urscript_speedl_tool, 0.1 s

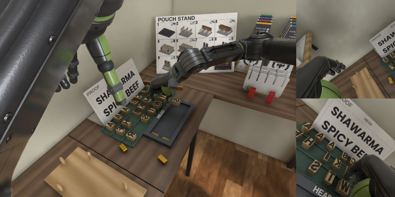R 16 447 519, -3 100 2, -86 -4 51, 25, tips 15 19 124, 15 75 125, 6 43 74, -10 41 66, -21 39 59. L -104 162 229, 0 100 0, 85 0 -52, 96, tips 15 12 123, 21 -106 124, 4 -106 125, -13 -107 122, -28 -104 102. Base. Camera 514, -4 64 77, 100 7 0

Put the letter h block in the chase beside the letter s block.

speedl(in_tool([0.190, 0.114, 0.009, -0.02, -0.01, -0.05]), a=5) # right
rq_move(187) # right
set_thumb([0.000, 0.000, 0.000]) # right
set_index([0.000, 0.000, 0.000]) # right
set_middle([0.000, 0.000, 0.000]) # right
set_ring([0.000, 0.000, 0.000]) # right
set_little([0.000, 0.000, 0.000]) # right
speedl(in_tool([0.000, 0.000, 0.000, 0.00, 0.00, 0.00]), a=5) # left
rq_move(0) # left
set_thumb([0.000, 0.000, 0.000]) # left
set_index([0.000, 0.000, 0.000]) # left
set_middle([0.000, 0.000, 0.000]) # left
set_ring([0.000, 0.000, 0.000]) # left
set_little([0.000, 0.000, 0.000]) # left
set_base([0.000, 0.000, 0.00])
